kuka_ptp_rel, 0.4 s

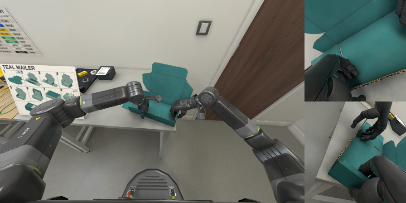R joints 41 43 -41 109 73 -74 -25, 429 -143 872, 0 -2 -100, 35 94 -1, 3, tips 15 39 123, 19 58 124, 4 57 124, -12 58 120, -27 58 109. L joints 72 28 -79 105 54 -85 62, 443 51 876, -27 6 -96, -94 20 28, 45, tips 15 -17 124, 21 -77 126, 4 -77 125, -13 -76 122, -28 -79 109. Torso joints 294. Base. Camera 89 0 1383, 67 1 -74, 1 -100 0

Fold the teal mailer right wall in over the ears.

R: PTP_REL {A1 2.60, A2 -1.64, A3 -2.33, A4 -1.15, A5 -1.96, A6 -3.72, A7 1.96}
R: GRIP(0.2)
L: GRIP(45.8)
L: SET_index({index_x -1.1, index_y 1.2, index_z 0.2})
